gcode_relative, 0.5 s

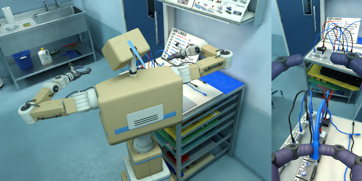R 501 -413 278, 76 45 -47, 51 -86 0, 6, tips 0 -13 130, 0 10 131. L 479 201 378, 64 -76 -9, -77 -64 0, 40, tips 0 28 130, 0 -28 131. Base. Camera -987 252 1157, 79 -20 -58, -31 -94 -10

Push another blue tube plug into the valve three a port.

T1 G91 G1 X12.4 Y20.0 Z-0.2 A1.9 B-3.6 C-5.2 S0.0
T2 G91 G1 X0.0 Y0.0 Z0.0 A0.0 B0.0 C0.0 S40.0
